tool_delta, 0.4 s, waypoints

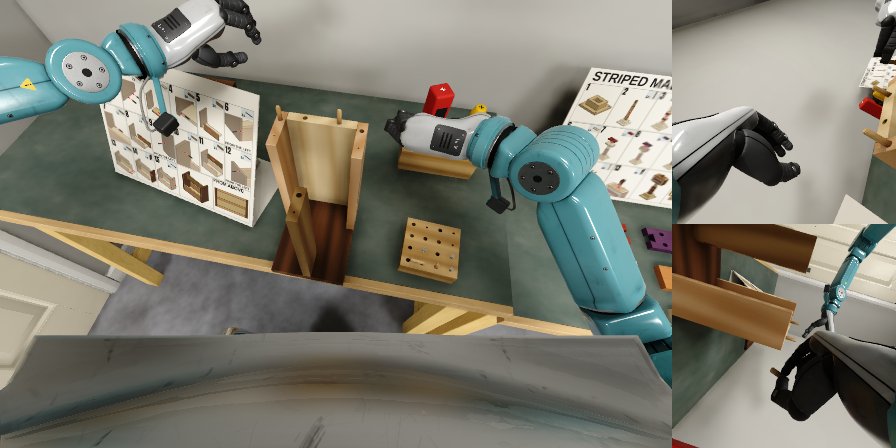R 123 347 378, -7 44 89, -99 -12 -2, 0, tips 18 39 106, 19 56 107, 6 45 64. L -144 280 469, 42 65 64, -62 72 -33, 21, tips 15 -29 124, 21 -65 126, 4 -65 126. Base. Head 0 62. Camera 1428, 0 88 47, 100 0 0

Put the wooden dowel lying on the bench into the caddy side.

R484538485491472492501t500502499i500497499m500500500 L500500500500500500501t500500500i500500500m500500500 B500500500
